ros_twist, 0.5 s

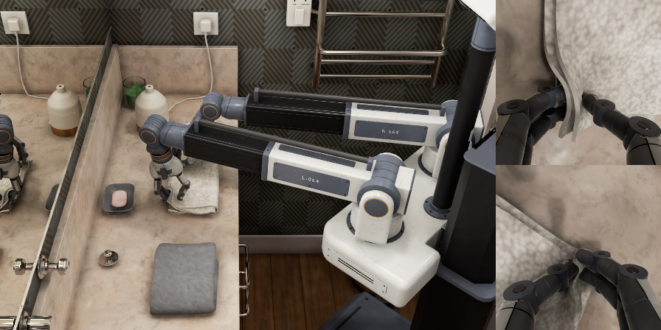R 703 286 35, 36 29 -88, 93 -22 31, 0, tips 0 -8 146, 12 5 147, -12 7 147. L 583 401 37, -13 -12 -98, -72 -67 18, 9, tips 0 13 145, 12 -13 147, -12 -13 147. Camera -540 1280 1308, 53 -56 -63, -72 -70 1

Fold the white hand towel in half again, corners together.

right_twist: {linear: {x: 0.000, y: 0.000, z: 0.000}, angular: {x: 0.00, y: 0.00, z: 0.00}}
right_gripper: {position: 0.000}
right_thumb: {thumb_x: 0.000, thumb_y: 0.000, thumb_z: 0.000}
right_index: {index_x: 0.000, index_y: 0.000, index_z: 0.000}
right_middle: {middle_x: 0.000, middle_y: 0.000, middle_z: 0.000}
left_twist: {linear: {x: 0.007, y: 0.007, z: 0.000}, angular: {x: 0.00, y: 0.00, z: 0.00}}
left_gripper: {position: 0.000}
left_thumb: {thumb_x: 0.000, thumb_y: -0.013, thumb_z: 0.001}
left_index: {index_x: 0.000, index_y: 0.014, index_z: 0.001}
left_middle: {middle_x: 0.000, middle_y: 0.014, middle_z: 0.001}
